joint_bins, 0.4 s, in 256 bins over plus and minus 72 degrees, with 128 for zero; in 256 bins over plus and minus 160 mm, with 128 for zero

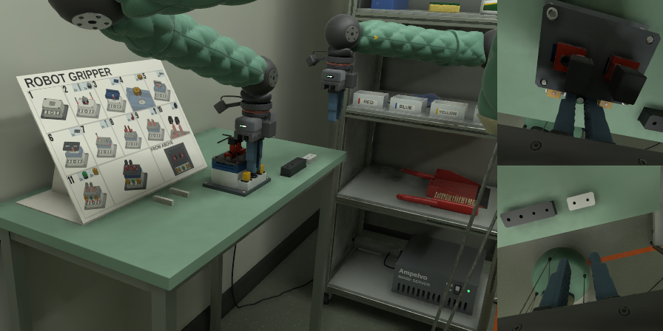R joints 61 37 -76 117 -113 96 53, 633 -64 941, 0 0 -100, 39 -92 0, 26. L joints 78 51 -106 118 70 -71 95, 621 207 852, 0 0 -100, 40 -92 0, 12. Torso joints 777. Base. Camera -243 906 1224, 74 -59 -32, -61 -79 4

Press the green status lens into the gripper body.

128 128 128 128 128 128 128 60 127 128 128 127 127 129 128 0 128 128 128 128
